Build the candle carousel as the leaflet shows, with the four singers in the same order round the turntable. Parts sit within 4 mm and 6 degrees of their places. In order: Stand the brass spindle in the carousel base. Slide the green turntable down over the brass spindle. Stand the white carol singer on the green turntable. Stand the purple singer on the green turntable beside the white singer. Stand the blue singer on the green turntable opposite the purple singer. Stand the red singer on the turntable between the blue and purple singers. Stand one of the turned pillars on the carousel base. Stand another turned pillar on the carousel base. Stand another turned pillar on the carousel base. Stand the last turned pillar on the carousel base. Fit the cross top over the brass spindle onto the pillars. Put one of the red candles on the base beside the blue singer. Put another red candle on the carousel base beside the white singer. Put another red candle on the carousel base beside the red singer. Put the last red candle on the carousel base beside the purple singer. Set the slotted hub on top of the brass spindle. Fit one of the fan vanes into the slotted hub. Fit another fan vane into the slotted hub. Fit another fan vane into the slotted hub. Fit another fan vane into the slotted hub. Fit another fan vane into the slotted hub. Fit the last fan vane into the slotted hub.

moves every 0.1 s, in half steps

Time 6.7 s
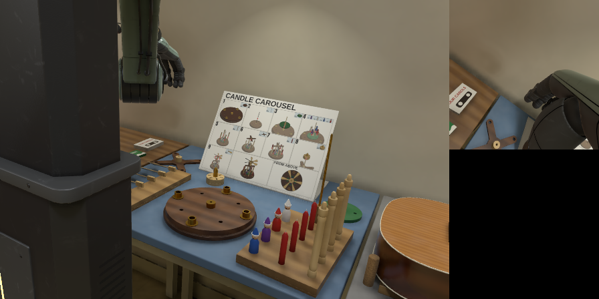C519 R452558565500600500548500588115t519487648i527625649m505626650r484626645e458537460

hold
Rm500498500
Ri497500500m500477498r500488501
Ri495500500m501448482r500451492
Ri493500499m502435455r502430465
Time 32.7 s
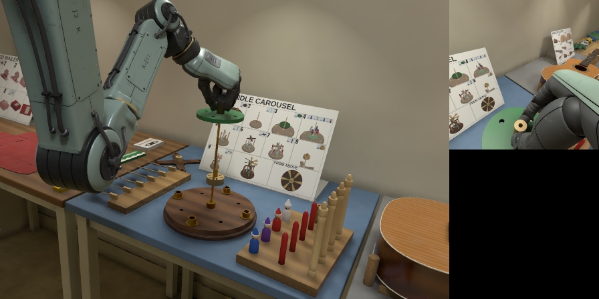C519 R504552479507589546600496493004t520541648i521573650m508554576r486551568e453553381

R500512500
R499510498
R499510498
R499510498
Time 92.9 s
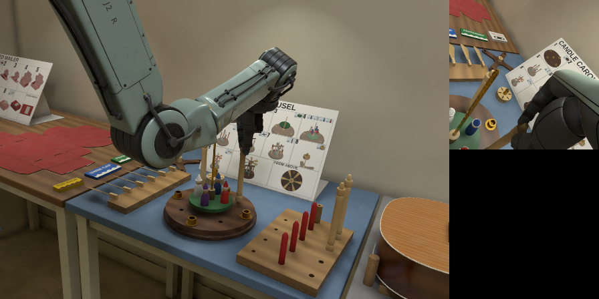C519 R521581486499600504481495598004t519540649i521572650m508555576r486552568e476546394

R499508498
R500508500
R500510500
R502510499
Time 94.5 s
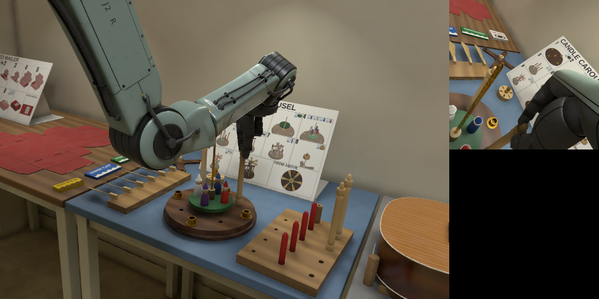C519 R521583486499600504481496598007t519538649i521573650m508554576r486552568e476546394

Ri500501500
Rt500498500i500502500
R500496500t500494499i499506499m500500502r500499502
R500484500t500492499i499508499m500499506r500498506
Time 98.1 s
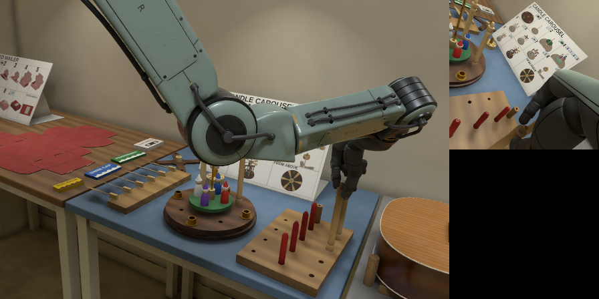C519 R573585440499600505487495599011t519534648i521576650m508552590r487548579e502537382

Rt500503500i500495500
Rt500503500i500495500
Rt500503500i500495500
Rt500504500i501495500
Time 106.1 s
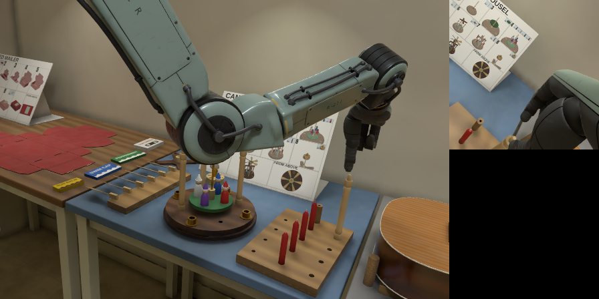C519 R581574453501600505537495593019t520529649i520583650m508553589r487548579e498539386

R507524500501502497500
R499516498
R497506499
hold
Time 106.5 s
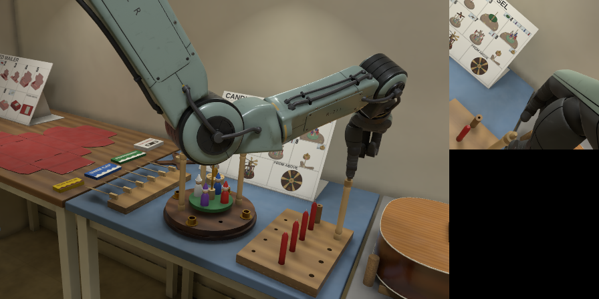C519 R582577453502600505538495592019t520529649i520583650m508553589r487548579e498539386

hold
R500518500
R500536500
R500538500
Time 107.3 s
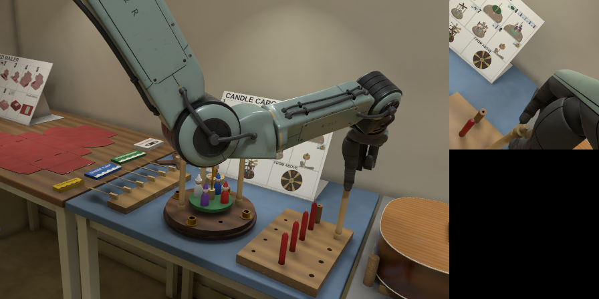C519 R582585453502600504538495592014t520532649i521578650m508553589r487548579e497540386

Rt500504500i501494500
Ri501494500
Rt500504500i500495500
Rt500504500i500494500
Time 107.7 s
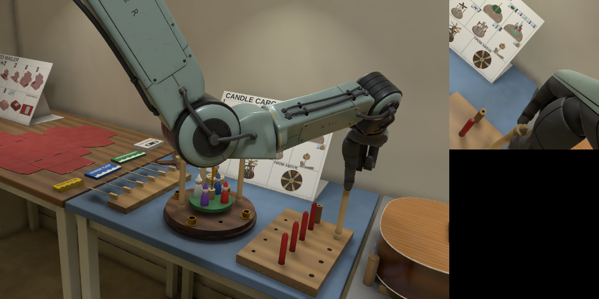C519 R582585453502600505538495592007t520536649i522572651m508553589r487548579e496540386

Rt500501500i500498499
Rt500505499i501493498m500500499r500500499
R500500500t501510497i502490496m500500496r500500496
R500496500t501513496i502488496
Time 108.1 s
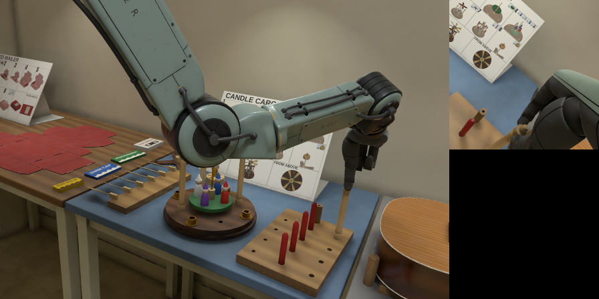C519 R582585453502600505538495592005t520537649i522570650m508553588r487549578e496540386

R500490500m500500496r500500496
R500478500t501513497i502487496m500500496r500500497
R497468499m500500496r500500497
R491458496m500500496r500501497
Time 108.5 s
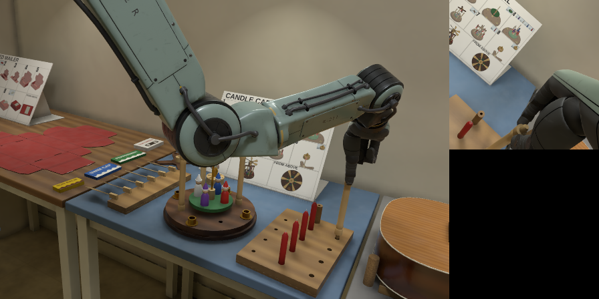C519 R582581453503600505538495592005t519537649i522570650m508553583r487549573e497540386

R480454491
R464446480499502498500m500500496r500501497
R445440469498504497500
R426440466498506497500t502513496m500500497r500501497
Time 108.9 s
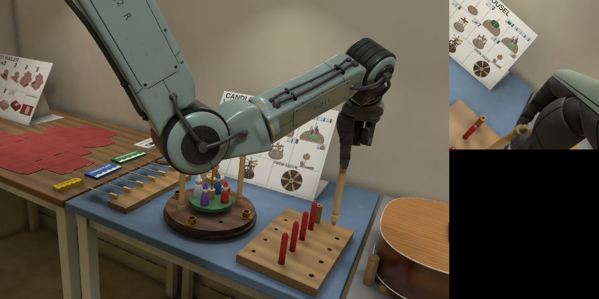C519 R576571450504600504539494592005t519537649i522570650m508553579r487550570e491543383

R414444469496506498500m500501497
R403458481496504498500
R387476498498504501500r500501499
R381496514499504503500
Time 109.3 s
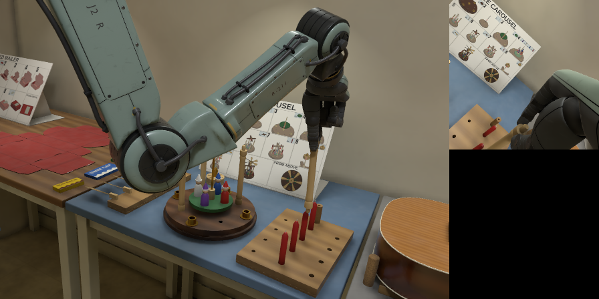C519 R553560444508600503543494590005t519537648i522570650m508554576r486551568e476549379

R383512529499504503500
R384526538499504506500
R386536541502504506500
R398540541503504505500
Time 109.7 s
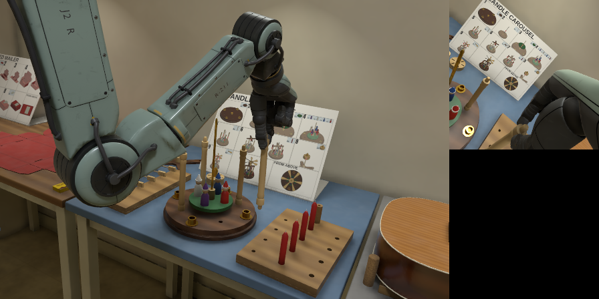C519 R527564452505600503547495588005t519537648i522570650m508554576r486551568e459553374

R409540536503504505500
R427538530
R448536523
R470536517501502502500
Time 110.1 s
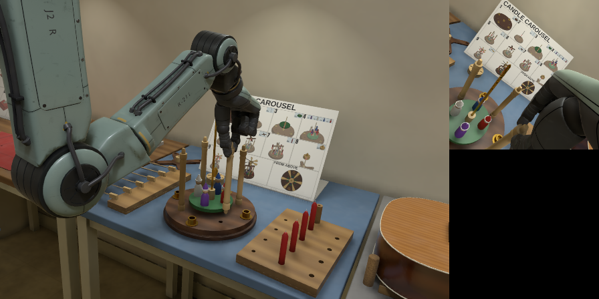C519 R510573459504600504548495587005t519537648i522570650m508554575r486551568e451554367

R486532509
R497522502501500502500
R500508500
R500502500
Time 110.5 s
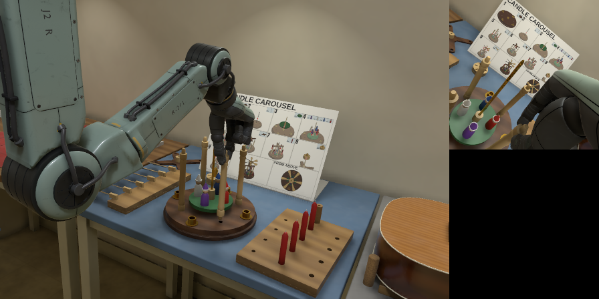C519 R508578460503600504549495587005t519537648i522570650m508554576r486551568e449554365

hold
hold
R501502502
R503506505
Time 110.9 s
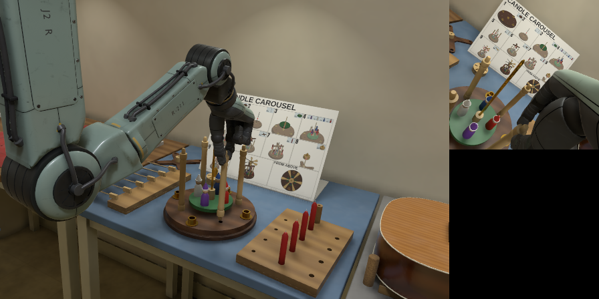C519 R509578460503600504549495587005t519537648i522570650m508554575r486551568e449554365

R503508505
R502508503
R501508502
R500510500
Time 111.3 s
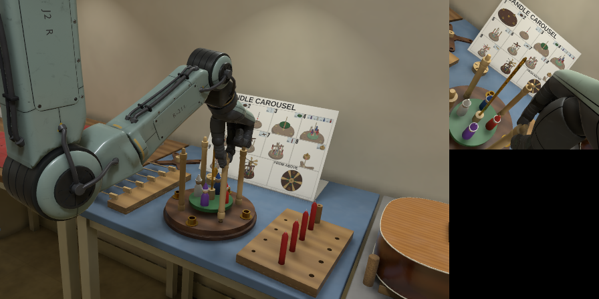C519 R509580461503600504549495587005t519537648i522570650m508554575r486551568e449554366

R500512500
R500510500
R500510500
R500510500
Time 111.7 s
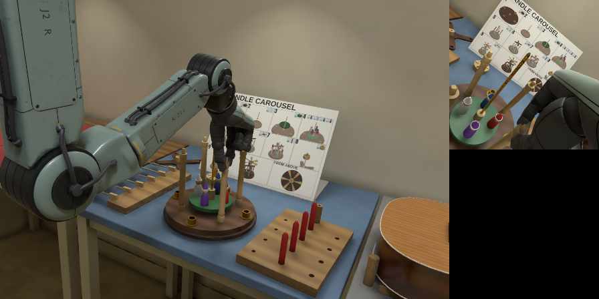C519 R509583461503600504549495587005t519537648i522570650m508554576r486551568e449554365

R500508500
hold
hold
Rt502509498i501491497
Rt500503499i500497499
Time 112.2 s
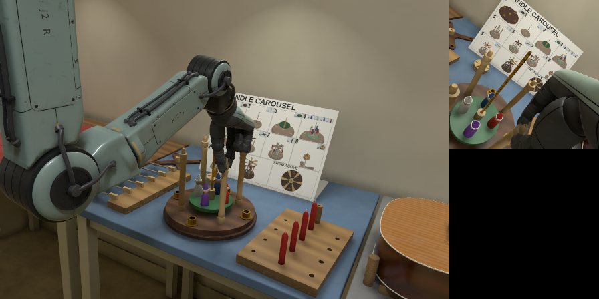C519 R509583461503600504549495587005t519537648i522570650m508554575r486551568e449554365

Rt500499500i500501500
hold
Rt500499500i500501500
Ri500501500
Rt500497500i499503500
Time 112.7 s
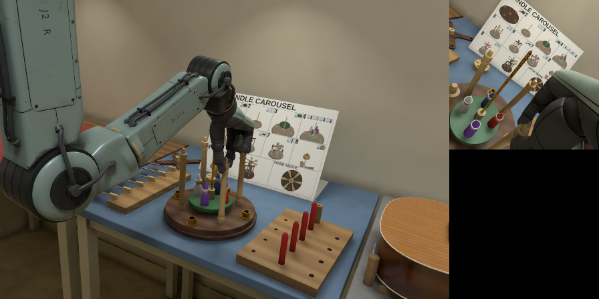C519 R509584461503600504549495587008t519535648i522572650m508554575r486551568e449554365

R500496500t501493500i499510499m500500502r500499504
R500484500t500492500i498511499m500498509r500499506
R501470502t500495500i499508500m500499506r500499506
R500458504t500499500m500499509r500499507
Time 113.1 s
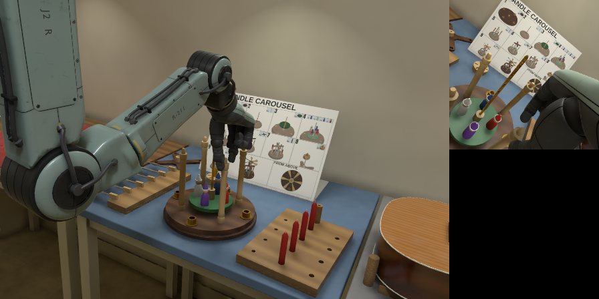C519 R509581461503600504549495587019t519529649i520581650m508553581r487550572e449554365

R498452511t500499500i500502500m500500506r500499506
R493450533500504500500m500500506r500499505
R486452556501508502500
R475454573502508503500m500500502r500499501
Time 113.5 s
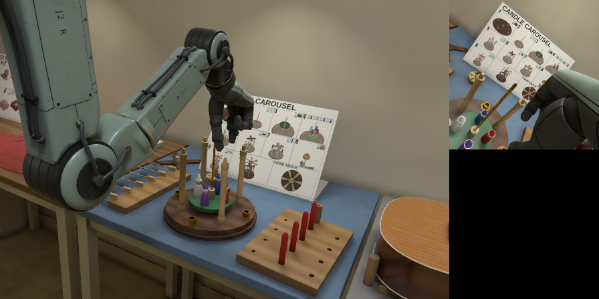C519 R507569468503600505552494585022t519527648i520585650m508552588r487549579e454554373

R460462580502508503500
R441478578502506503500
R427498575503504505500
R420522575504500507500
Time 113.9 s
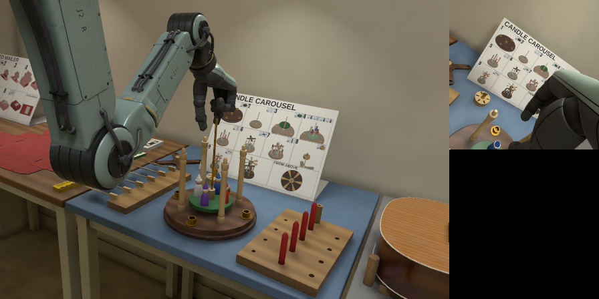C519 R495565486500600506556495582022t519527648i520585650m508552589r487548580e456552385

R418544576504498507500
R422560575507496507500
R427566575507494507500
R431572574507494507500
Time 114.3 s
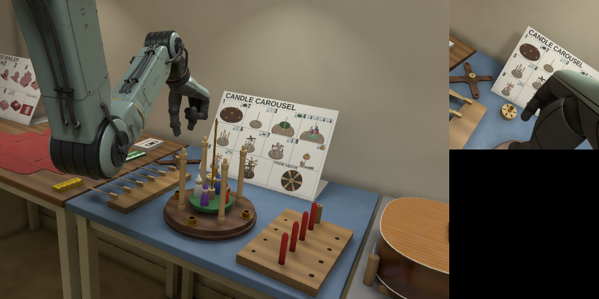C519 R479574501496600509555495583022t519527648i520585650m508552589r487548580e454551390

R431574574507496507500
R432574572507496507500
R434574568507496507500
R438570563507496507500
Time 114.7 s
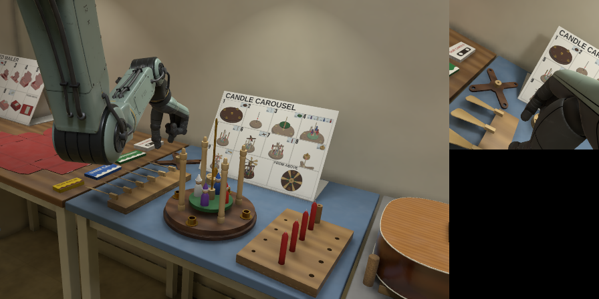C519 R462593519489599512552495585022t519527648i520585650m508552589r487548580e451548399

R442562558507496507500
R451552550507498507500
R462544541506498506500
R473532529
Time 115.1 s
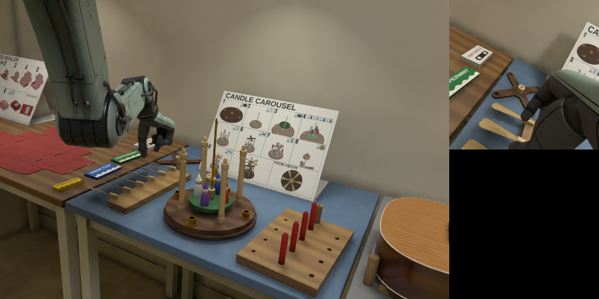C519 R450605531485598515550495586022t519527648i520585650m508552589r487548580e449544408

R483520518502498503500
R494510509
hold
R502500499
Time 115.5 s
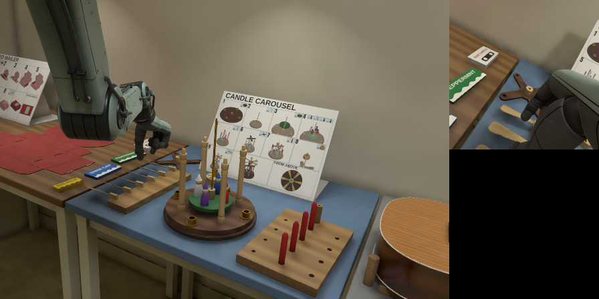C519 R447607534483597515549495587022t519527648i520585650m508552589r487548580e448543411

hold
B501500500
B507500500
B518500500
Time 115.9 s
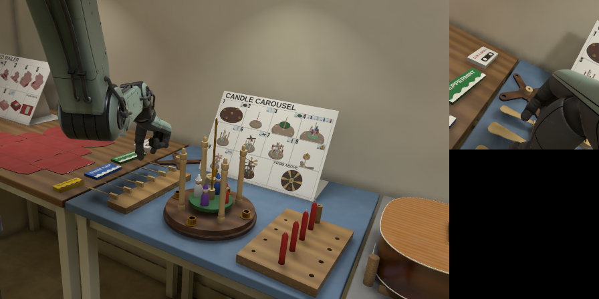C519 R448607534483597516550495587022t519527648i520585650m508552589r487548580e449543412

B531500500
B541500500
B548500499
B552500499
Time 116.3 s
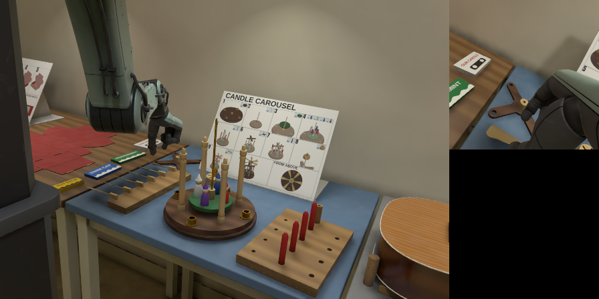C519 R457607549483597515550495587022t519527648i520585650m508552589r487548580e457543426

B553500500
B549500500
B542500500
B533500500
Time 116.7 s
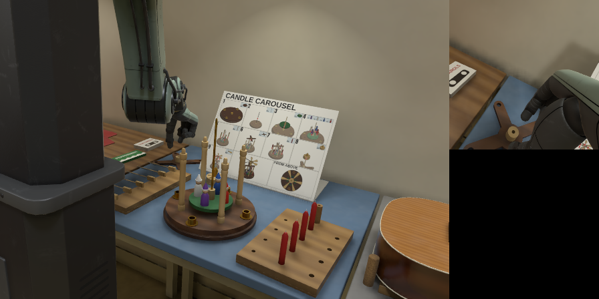C519 R467608569483597515550495587022t519527648i520585650m508552589r487548580e467543445

B522500500
hold
hold
hold
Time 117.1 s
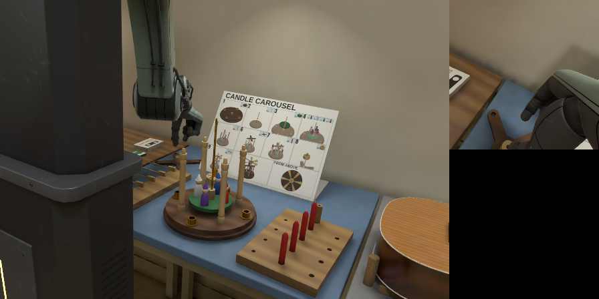C519 R470608573483597515550495587022t519527648i520585650m508552589r487548580e470543450

hold
hold
hold
hold
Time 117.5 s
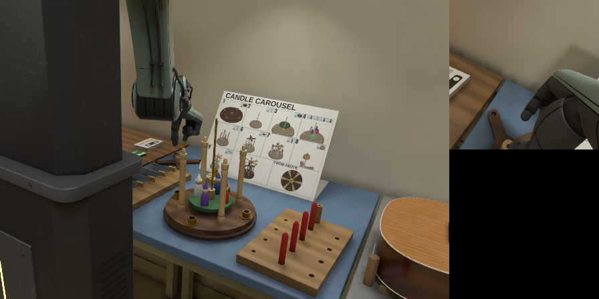C519 R470608573483597515550495587022t519527648i520585650m508552589r487548580e470543450

hold
R498510497
R497522499
R497530502
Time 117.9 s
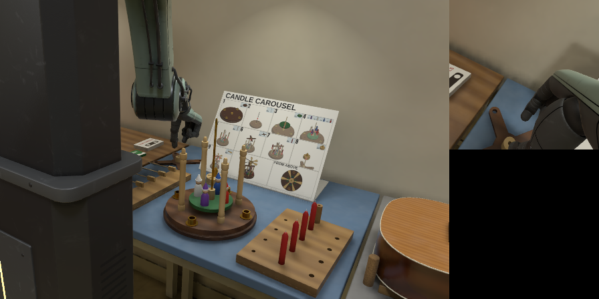C519 R469610573483597515550495587022t519527648i520585650m508552589r487548580e470543450

R498530501
R499526498
R500518500
R500510500
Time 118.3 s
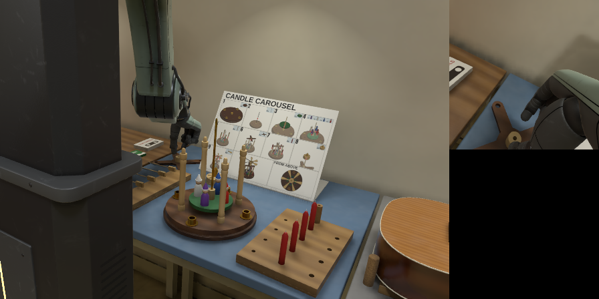C519 R469616573483597515550495587022t519527648i520585650m508552589r487548580e470542452

hold
hold
hold
R500518500500502500500
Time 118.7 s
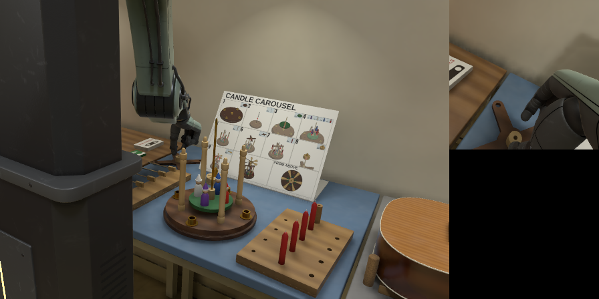C519 R469616573483597515550495587022t519527648i520585650m508552589r487548580e470542452

R500534500
R501536502
R501528502t500501500
R500516500t500505500i500496500
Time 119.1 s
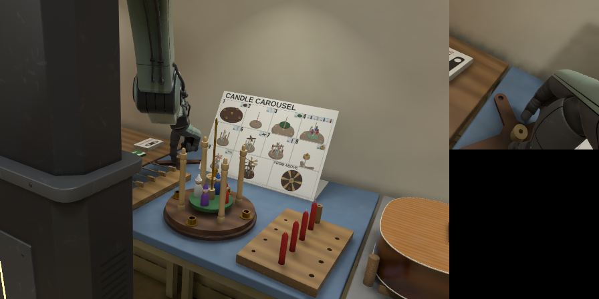C519 R469623573483597515550495586022t519527648i520585650m508552589r487548580e470541455

R500506500
Rt500504500
Rt500504500i500496500
Ri500496500
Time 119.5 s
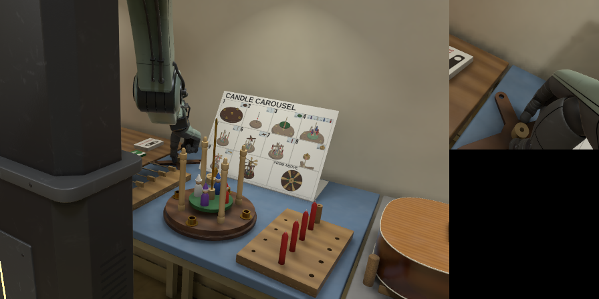C519 R469624573483597515550495586015t519532649i520581650m508552589r487548580e470540455

Rt500504500i500496500
Rt500504500i501496500
Rt500504500i501496500
Rt500498500i501496500
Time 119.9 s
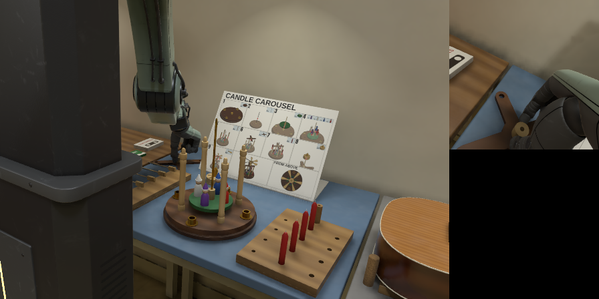C519 R469624573483597515550495586009t520536649i521576650m508552589r487548580e470540455

Rt500502499i500498499
Rt500507498i500494498m500500498r500500498
Rt501513497i501490497m500499496r500500496
R500498500t501513497
R500494500i502490497m500500496r500500496
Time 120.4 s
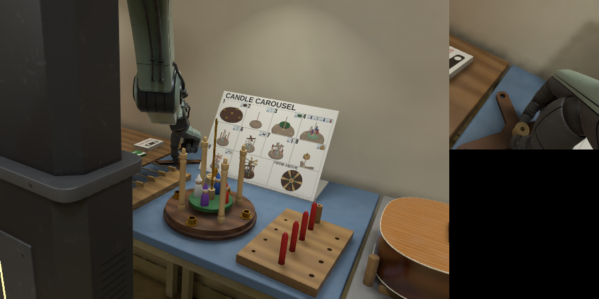C519 R469624573483597515550495586007t520537648i521575650m508551586r487548576e470540455

R500490500t501512497i502489497m500500496r500500497
R502484499m500500496r500500497
R499472498m500500496r500501497
R496462493500498500500
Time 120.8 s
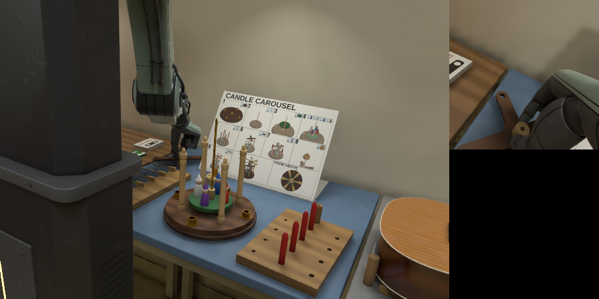C519 R469619573483597516550495586007t520537648i521575650m508552581r487549572e470542453

R490448480500494500500m500500496r500501497
R485436469500492500500
R492432458500494500500m500501497r500501497
R504434450500494500500
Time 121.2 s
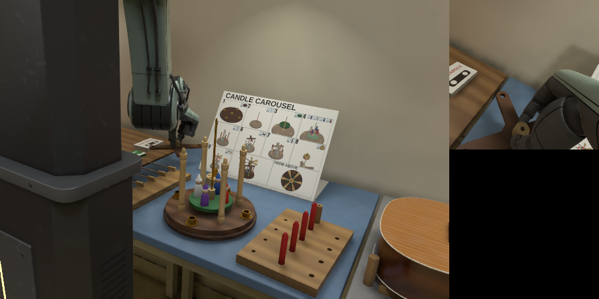C519 R467605565483597515546494588007t520538648i521575650m508552577r487550569e470546443

R518434443
R536432437498496501500m500501499r500502499
R550430430
R559432425
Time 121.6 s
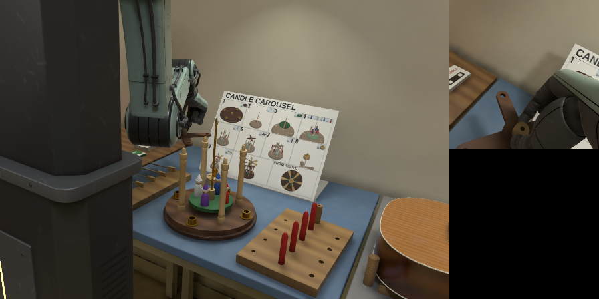C519 R474592552482597515544494589007t520538648i521575650m508553576r487552567e472551429

R567434422
R569434425497498499500
R569436430
R569438433
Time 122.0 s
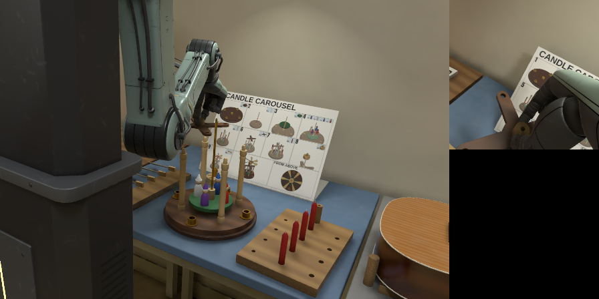C519 R489577536482597515544494590007t520538648i521575650m508554576r487552567e474553419

R569438433
R567436431
R566438432
R562442437498498501500
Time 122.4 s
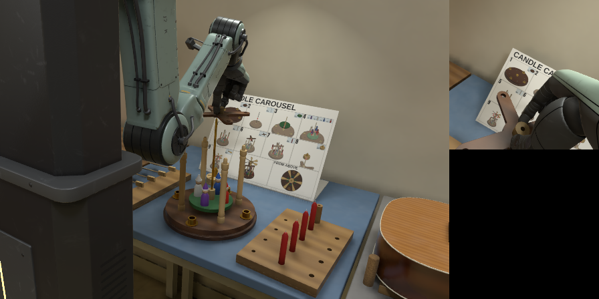C519 R505561519482597515543494590007t520538648i521575650m508554576r487552567e475553415

R557448445
R546456454
R536466463
R527476471
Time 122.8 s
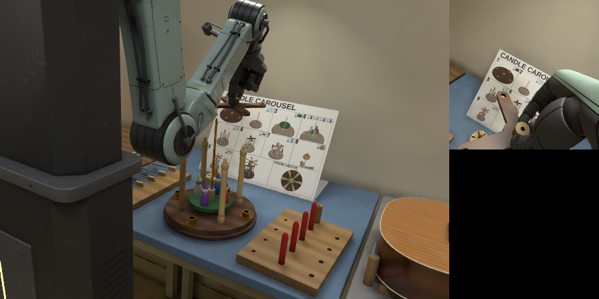C519 R514552509482597515543494590007t520538648i521575650m508554576r487552567e479553416

R519484481
R509492492
R503498498499500498500
R500500500
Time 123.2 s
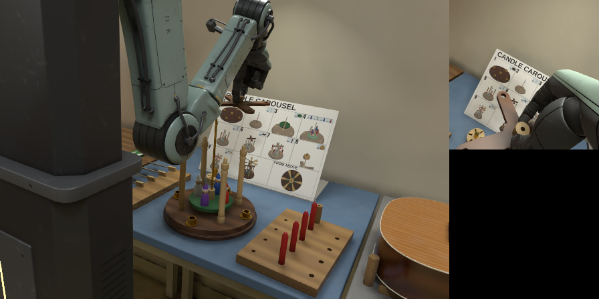C519 R516551507482597514543495590007t520538648i521575650m508554576r487552567e480553417

hold
B498500500
B489500500
B475500500
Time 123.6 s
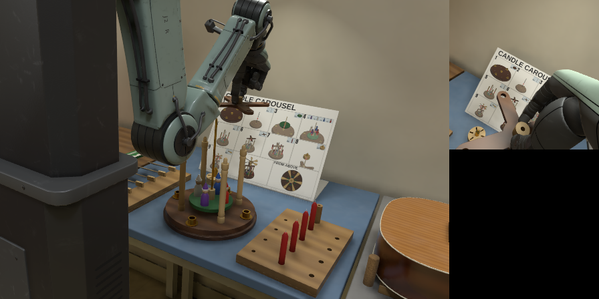C519 R515551505482597514543495590007t520538648i521575650m508554576r487552567e479553415

Rt502511497 B462500499
B455500499
B453500499
B456500499
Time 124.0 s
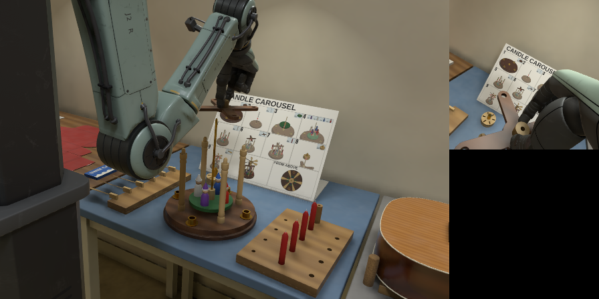C519 R504550486482597514543494590007t520538648i521575650m508554576r487552567e470553399

B465500500
B478500500
hold
hold
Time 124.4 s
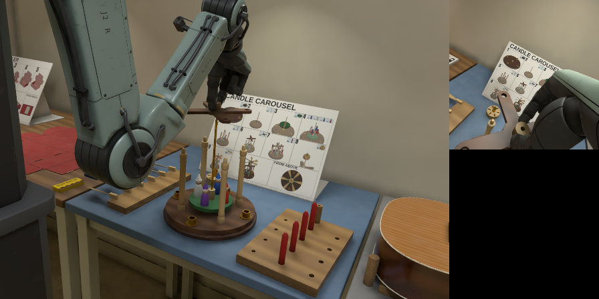C519 R501550479483597515543494590007t520538648i521575650m508554576r487552567e465553389

hold
hold
hold
hold
